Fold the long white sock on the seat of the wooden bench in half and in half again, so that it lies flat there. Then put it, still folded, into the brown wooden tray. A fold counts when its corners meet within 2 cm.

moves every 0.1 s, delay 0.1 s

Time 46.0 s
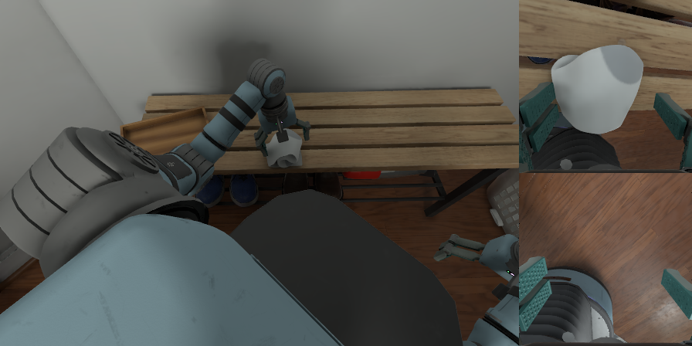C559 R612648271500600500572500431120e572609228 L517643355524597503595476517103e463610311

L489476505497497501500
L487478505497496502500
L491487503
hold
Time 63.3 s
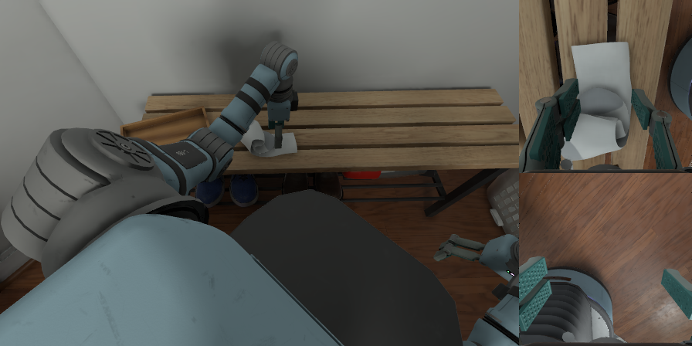C559 R612648271500600500573500431120e572609228 L512644363503600500503500400061e473605317

L490511498
L488506498501499501500
L491508498502499501500
L496510499502500501500
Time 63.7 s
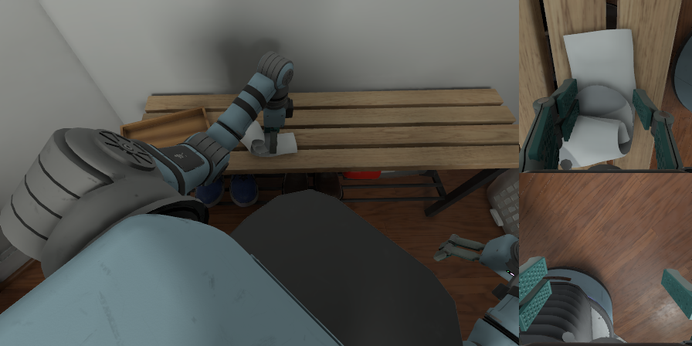C560 R612648271500600500573500431120e572609228 L508649362500600500503500400064e471607315

L499507499
L499503498501500500500
hold
hold
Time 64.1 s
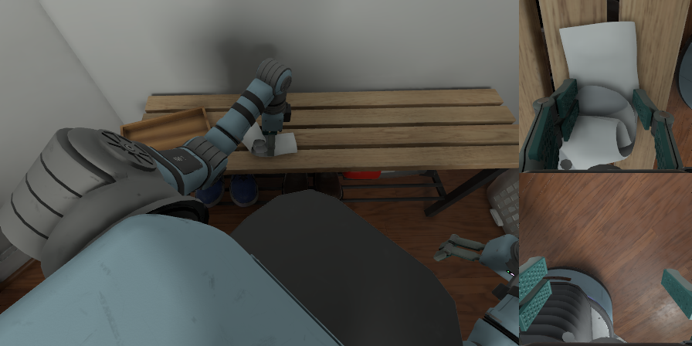C559 R612648271500600500572500431120e572609228 L507652363500600502503502400064e470608314

hold
L500501502500500500488
L500500504501500500477
L499499505
L498500505500500499490
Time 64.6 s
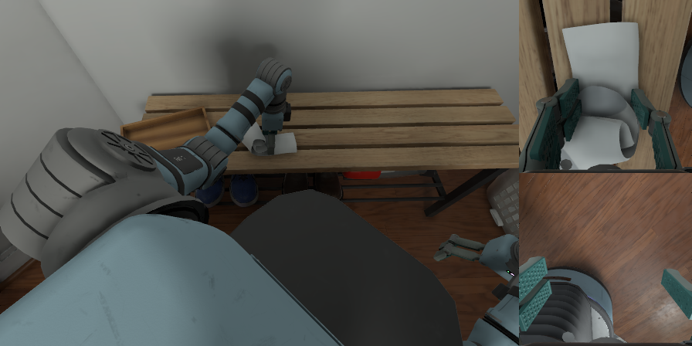C559 R612648271500600500573500431120e572609228 L507652364499600503502503400054e470607314

L498500505500499499490
L498500505501499500490
L499500505501500500490
L499500505501500500490
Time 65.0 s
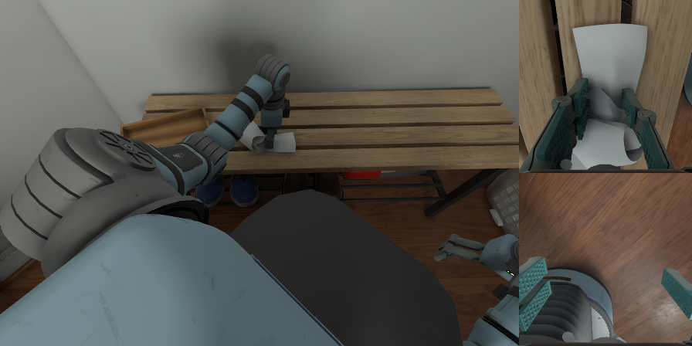C559 R612648271500600500572500431120e572609228 L507651366500600504503504400034e470606316

L498501505502500500490
L498502503502500500490
L498502502501500500490
L498501501500500500490
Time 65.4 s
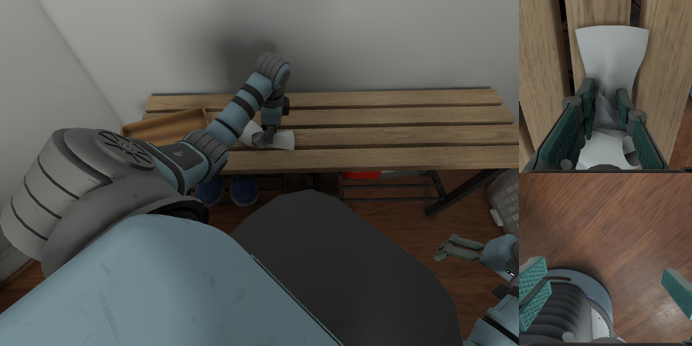C559 R612648271500600500572500431120e572609228 L507651369500600505503505400022e471605317

L499500499497500500492
L500499498495500500493
L507494499497500500493
L514489499499500500494
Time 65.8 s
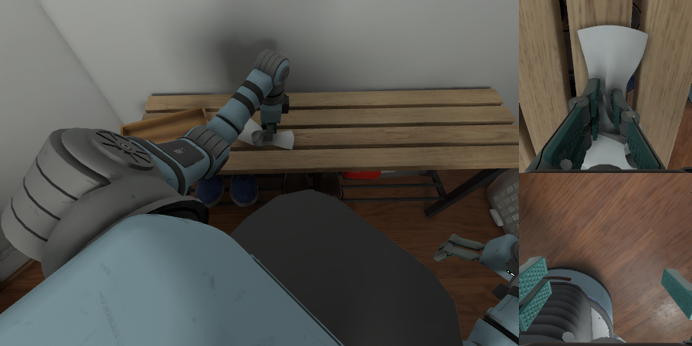C560 R612648271500600500572500431120e572609228 L507651369500600500503500400012e473603319

L516485498500500500494
L515482498
L513479498
L512479498
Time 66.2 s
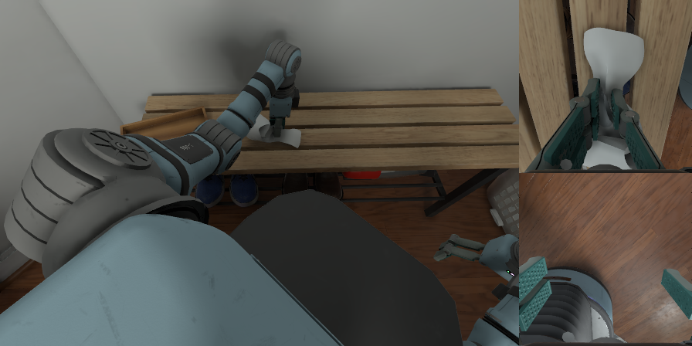C559 R612648271500600500572500431120e572609228 L513645369500600500502500400012e478601320

L507488498
hold
L500500499
L499500499
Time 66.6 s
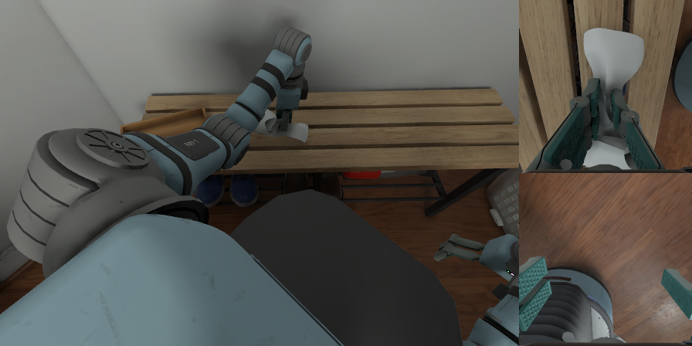C559 R612648271500600500573500431120e572609228 L516639369500600500502500400012e481599321

hold
L499500498500499500500
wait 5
L498500499
L490503500
L481507500
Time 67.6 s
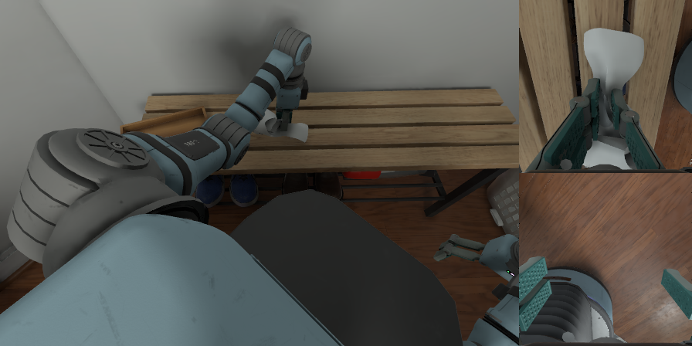C559 R612648271500600500572500431120e572609228 L516639369500600500503500400012e481599321

L478509501
L478509501
L480510500
L485512500
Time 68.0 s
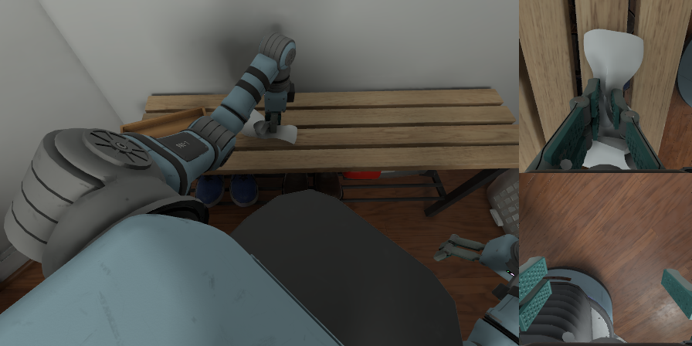C560 R612648271500600500573500431120e572609228 L508643370500600500503500400012e473601321

L491516499
L497517498500500500520
L500511493499500499500
L500502489499500498540
